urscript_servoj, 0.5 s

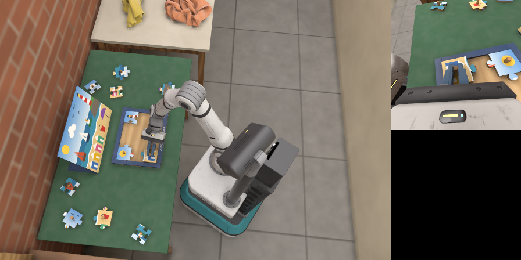R joints -6 25 131 -120 -61 -153, 387 204 45, -28 74 -62, 93 36 0, 10. Torso joints 349. Base. Camera -77 502 1560, 21 -33 -92, -82 -57 1
servoj([-0.1028, 0.4413, 2.2778, -2.0926, -1.0688, -2.6771])
rq_move(231)
set_torso([0.349])
set_base([0.000, 0.000, 0.0000])

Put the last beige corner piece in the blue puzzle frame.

servoj([-0.1003, 0.4751, 2.2800, -2.0768, -1.0516, -2.7133])
rq_move(254)
set_base([0.000, 0.000, -0.0002])
